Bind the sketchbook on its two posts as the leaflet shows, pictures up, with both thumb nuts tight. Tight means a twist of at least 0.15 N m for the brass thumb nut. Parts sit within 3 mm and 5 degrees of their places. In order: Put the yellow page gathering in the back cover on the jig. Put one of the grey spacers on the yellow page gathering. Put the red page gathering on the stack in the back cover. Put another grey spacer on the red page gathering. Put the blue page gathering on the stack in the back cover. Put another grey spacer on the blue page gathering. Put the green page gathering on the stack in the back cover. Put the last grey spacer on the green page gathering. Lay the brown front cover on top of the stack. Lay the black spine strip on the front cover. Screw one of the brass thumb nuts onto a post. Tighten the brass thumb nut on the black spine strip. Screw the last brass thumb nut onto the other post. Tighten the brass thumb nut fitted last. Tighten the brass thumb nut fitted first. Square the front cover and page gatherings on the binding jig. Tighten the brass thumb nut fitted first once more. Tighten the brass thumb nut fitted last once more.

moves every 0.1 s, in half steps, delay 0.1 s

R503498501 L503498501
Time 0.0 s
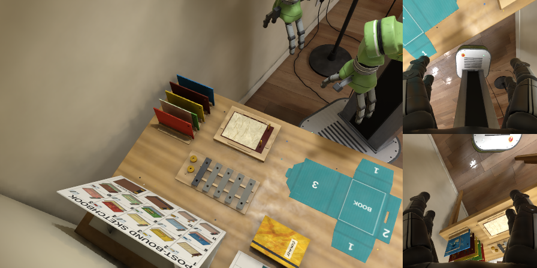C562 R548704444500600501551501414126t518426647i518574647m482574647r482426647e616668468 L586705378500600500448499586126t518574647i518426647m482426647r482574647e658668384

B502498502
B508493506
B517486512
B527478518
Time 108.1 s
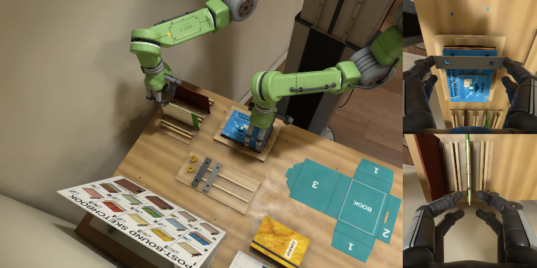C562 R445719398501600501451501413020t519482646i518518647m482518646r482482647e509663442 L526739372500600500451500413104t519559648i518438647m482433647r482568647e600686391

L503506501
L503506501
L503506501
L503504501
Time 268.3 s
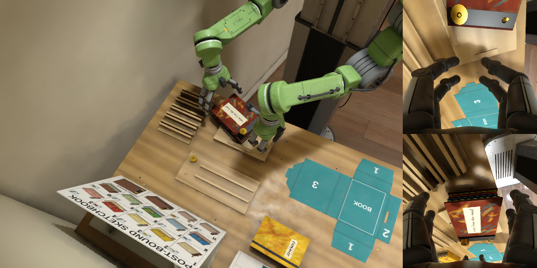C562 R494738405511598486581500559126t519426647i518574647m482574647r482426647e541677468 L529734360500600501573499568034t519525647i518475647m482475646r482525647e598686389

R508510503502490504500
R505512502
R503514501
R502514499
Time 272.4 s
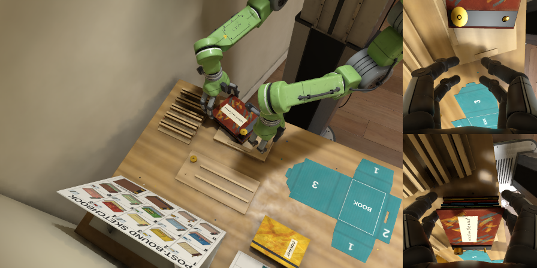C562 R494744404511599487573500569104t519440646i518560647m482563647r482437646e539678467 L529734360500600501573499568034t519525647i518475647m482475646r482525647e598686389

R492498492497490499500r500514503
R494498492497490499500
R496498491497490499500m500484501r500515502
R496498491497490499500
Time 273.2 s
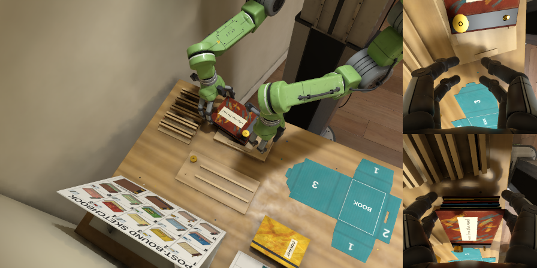C562 R491744400515598488562500578104t519440646i518560647m482562646r482438647e535679462 L529734360500600501573499568034t519525647i518475647m482475646r482525647e598686389

R498498490497490499500m500495501r500503500
R499496487497490499500m500498501r500501500
R499498487497490499500m500498500r500502500
R498498486499490498500m500498501r500503501
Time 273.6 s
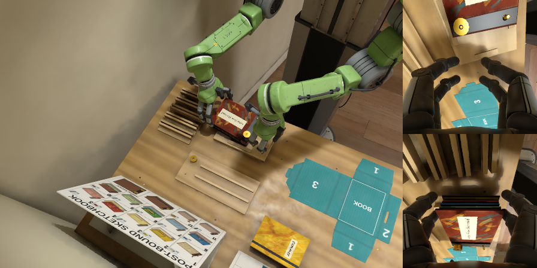C562 R490744397517598487556501583104t519440646i518560647m482561647r482438646e532679460 L528734360500600501573499568034t519525647i518475647m482475646r482525647e598686389

R498498486498490496500m500499500
R498498484498490496500r500503500
R501500487497492499500r500503500
R509500490r500502500
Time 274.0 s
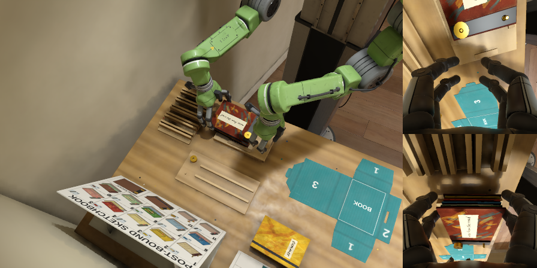C562 R489744394520597488550500586104t519440646i518560647m482563646r482438646e529679457 L529734360500600501573499568034t519525647i518475647m482475646r482525647e598686389

R514500492
R517498493r500502501
R515498494m500497501
R513498495
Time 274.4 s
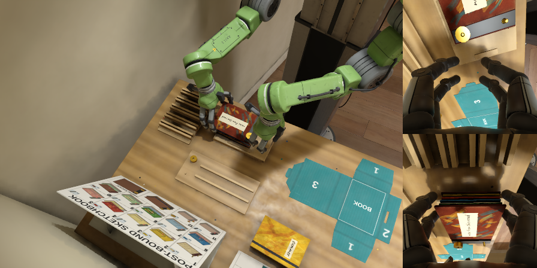C562 R492744392520597488550501587104t519440646i518560647m482563646r482437646e529679457 L529734360500600501573499568034t519525647i518475647m482475646r482525647e598686389

hold
hold
hold
hold
hold
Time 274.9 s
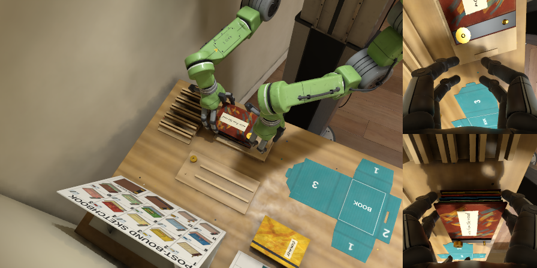C562 R493744392520597487550501587104t519440646i518560647m482563646r482438646e530679457 L529734360500600501573499568034t519525647i518475647m482475646r482525647e598686389

hold
hold
hold
hold
Rm500498500
Rm500498500
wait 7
R504500498
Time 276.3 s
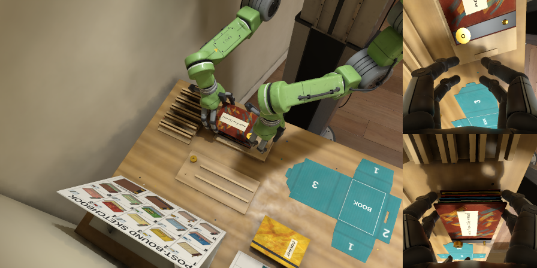C562 R493744392520597487550501587104t519440646i518560647m482562646r482438646e530679457 L529734360500600501573499568034t519525647i518475647m482475646r482525647e598686389

R507500497
R511500495499498498500
R513498495
R512500493
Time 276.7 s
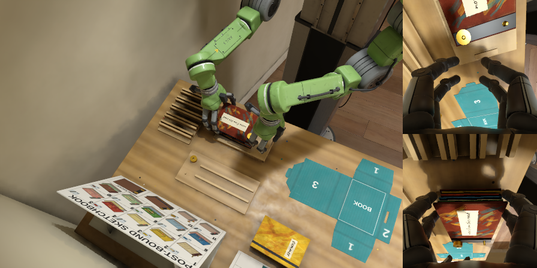C562 R494744391521597487549501587105t519439646i518561647m482563646r482437646e530679457 L528734360500600501573499568034t519525647i518475647m482475646r482525647e598686389

R515500494
R515500494
R517498493i500499500
R517498493
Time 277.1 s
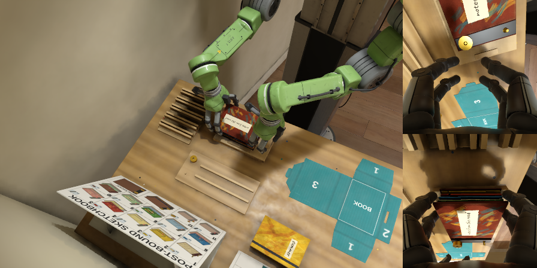C562 R497744390521597488549501587107t519439646i518561647m482563646r482437646e530680458 L528734360500600501573499568034t519525647i518475647m482475646r482525647e598686389

R517500493500500500500i500498500
R516500496
R517500495
R517500493
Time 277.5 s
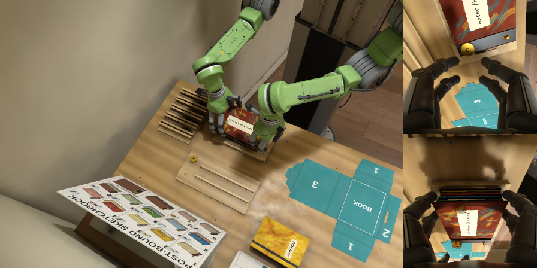C562 R499745388521597488549501587107t519438646i518561646m482563646r482437646e530680458 L528734360500600501573499568034t519525647i518475647m482475646r482525647e598686389

R514500492
R510500494
R507500497i500498501
hold
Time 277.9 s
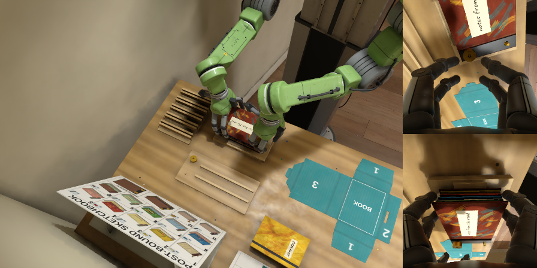C562 R502745387521597488549501587107t519439646i518561646m482563646r482437646e530680458 L529734360500600501573499568034t519525647i518475647m482475646r482525647e598686389

hold
R503498501i500497501
Rt500505501i500492501m500491501r500509501
Rt500509501i500486501m500485502r500515502
Rt499509501i500486501m500485502r500515502
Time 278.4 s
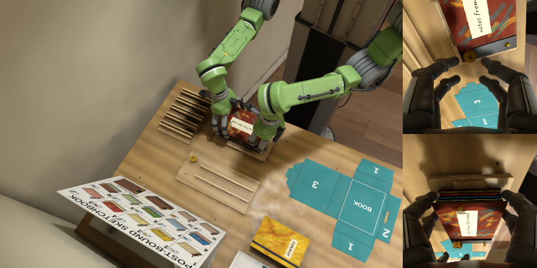C562 R502745387521597488549501587103t519440646i518559647m482561646r482439646e530680458 L529734360500600501573499568034t519525647i518475647m482475646r482525647e598686389

Ri500489501m500488502r500512502
Rt500499501i500499501m500495501r500508501
Rt500494500i500509499m500499500r500501500
Rm500499500
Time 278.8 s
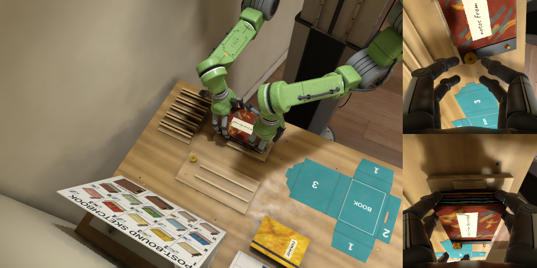C562 R502745387521597488549501587090t519445648i518551648m482560647r482439647e530680458 L528734360500600501573499568034t519525647i518475647m482475646r482525647e598686389

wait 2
Rt500501499i500499500m500496500r500504500
hold
Rt500501500
R501500502
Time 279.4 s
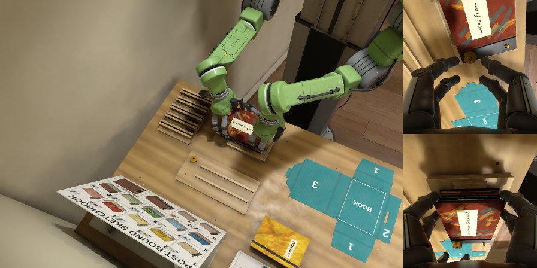C562 R502745387521597488549501587099t518442647i518557647m482561646r482439646e530680458 L529734360500600501573499568034t519525647i518475647m482475646r482525647e598686389

R502500504
hold
R503502503
hold
R501504502
R501504502t500498500i500502500m500498501r500504501
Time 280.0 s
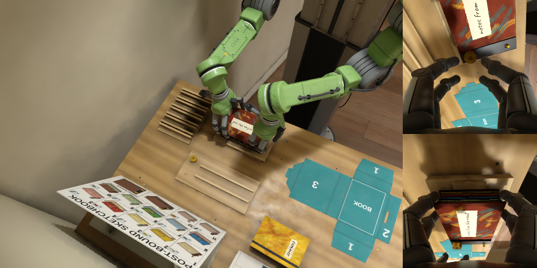C562 R502745387521597488549501587099t519442647i518557647m482561646r482437646e530680459 L529734360500600501573499568034t519525647i518475647m482475646r482525647e598686389

hold
Rt500498500i500503500m500500501r500501501
R501500502
Rm500499500r500502501
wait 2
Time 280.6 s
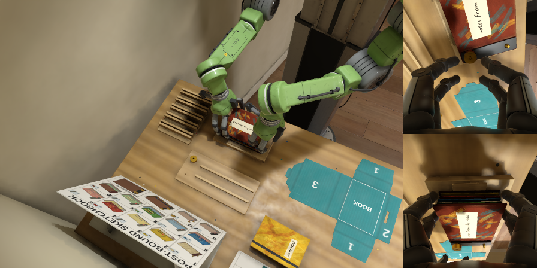C562 R502746387521597488549501587104t519440647i518560647m482561646r482438646e530680458 L529734360500600501573499568034t519525647i518475647m482475646r482525647e598686389

Rr500503501 L503500501
L503504501
L503510501
L503512501
L503514501
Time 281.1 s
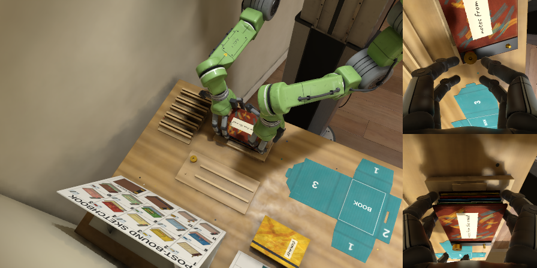C562 R502746387521597488549501587104t519440647i518560647m482562646r482438647e530680458 L529735360500600501573499568034t519525647i518475647m482475646r482525647e598686389

Rr500502500 L504516500
Rr500501500 L504516500
Rr500501500 L504516500
L503512501
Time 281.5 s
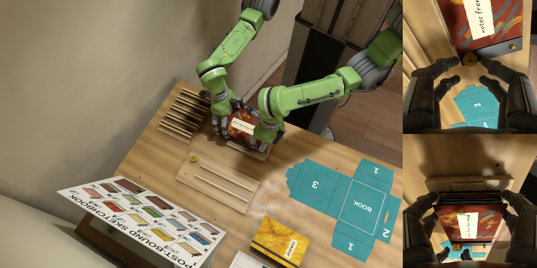C562 R502746387521597488549501587104t519440647i518560647m482562646r482439647e530680458 L529738360501600501573499568034t519525647i518475647m482475646r482525647e599687389

L503506501
Rm500498501
Rm500497501
L501500502
hold
Rt500496500i500504500m500500501r500498500
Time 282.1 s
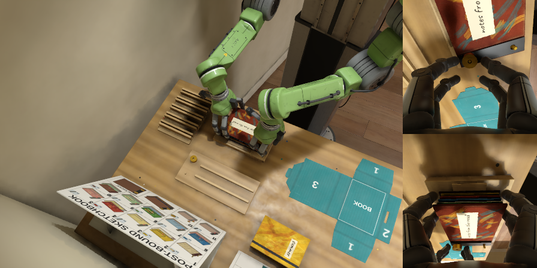C562 R502746387521597488549501587104t519440647i518560647m482562647r482439647e530680458 L529740360500600501573499568034t519525647i518475647m482475646r482525647e599688390

Rt500491500i500510500m500507501r500491500
Rt500491500m500509501r500490500
Rm500507500r500494500
Rm500502499r500499500
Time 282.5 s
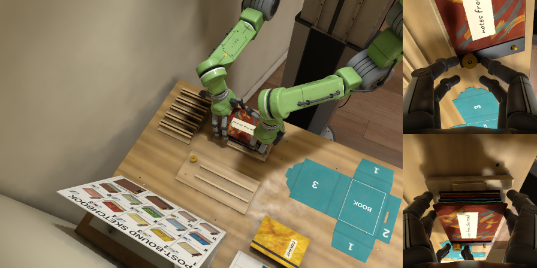C562 R502746387521597488549501587123t519431647i518569647m482570647r482429647e530680458 L529740360500600501573499568034t519525647i518475647m482475646r482525647e599688390

Rr500501500
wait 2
R501498502 L501498502
R499496503
R497494503 L501496502
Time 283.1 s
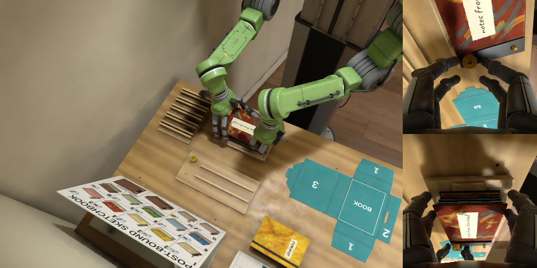C562 R502746387521597488549501587124t519430647i518570647m482570647r482430647e530680458 L529740360500600501573499568034t519525647i518475647m482475646r482525647e599688390

R497492503
R497492503
R498492505 L501498502
R498494505
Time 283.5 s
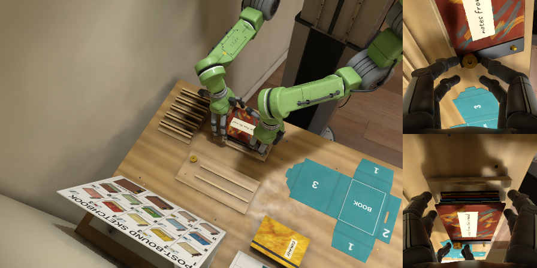C562 R501745387521597488549501587124t519430647i518570647m482570647r482430647e530680458 L529740360500600501573499568034t519525647i518475647m482475646r482525647e599688390

R499494503
L503498501
hold
hold
hold
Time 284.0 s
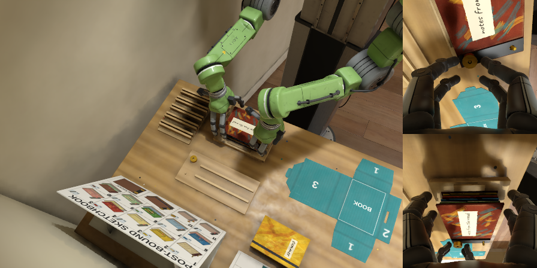C562 R500744388521597488549501587124t519430647i518570647m482570647r482430647e530680458 L529739360500600501573499568034t519525647i518475647m482475646r482525647e599687390

Rt500505500i500495500m500495500r500505500
hold
Ri500496500m500495500r500504500
Rt500502500i500496500m500496500r500504500
Rt500502500
Rt500502500m500500501r500499500
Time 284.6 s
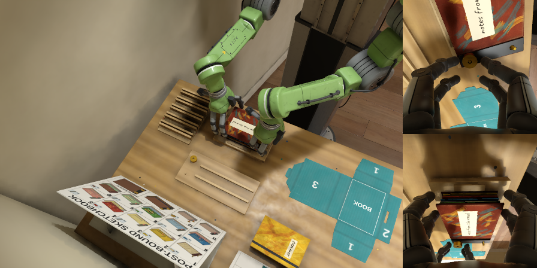C562 R500744388521597488549501587111t519436647i518563647m482564646r482436647e530680458 L529739360500600501573499568034t519525647i518475647m482475646r482525647e599687390

Rt499500500i500498500m500495501r500504501
Rt500508502i500486502m500483503r500516503
Rt500517502i500473502m500469502r500530502
Rt500521502i500468500m500462501r500537501
Rt500512500i500481499m500467501r500533501
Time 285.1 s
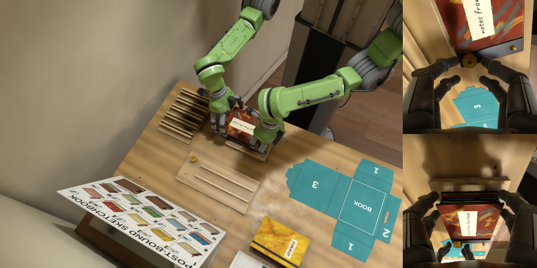C562 R500744388521597488549501587088t518445649i518549649m482563647r482437647e530680458 L529739360500600501573499568034t519525647i518475647m482475646r482525647e599687390

Rt500486497i500523497m500499499r500501499
Ri500530498r500502499
Rt500486498i500525498
Rm500497500
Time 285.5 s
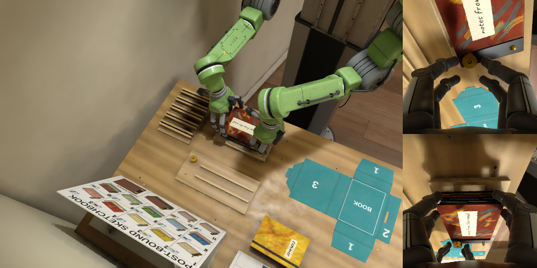C562 R501744388521597488549501587093t518443647i518552648m482564646r482436646e530680458 L529739360500600501573499568034t519525647i518475647m482475646r482525647e599687390

Rm500496501r500504501
R501498502m500495501r500505501
hold
Rm500495501
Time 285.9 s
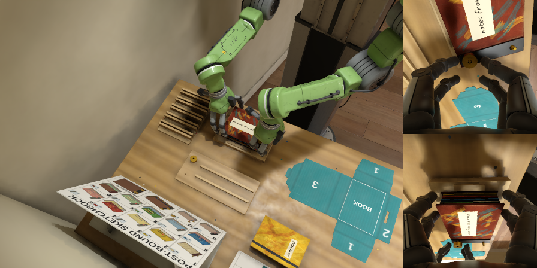C562 R500744388521597488549501587107t518439647i518561646m482564646r482436646e530680458 L529739360500600501573499568034t519525647i518475647m482475646r482525647e599687390

Rm500494501r500506502
hold
Rm500493501r500507502
hold
Rm500492502r500508501
hold
Lt500495500i500505500m500505500r500495500
Rm500491502r500509502
Lt500495500i500505500r500495500
Rm500490502 Lt500495500i500505500m500505500r500495500
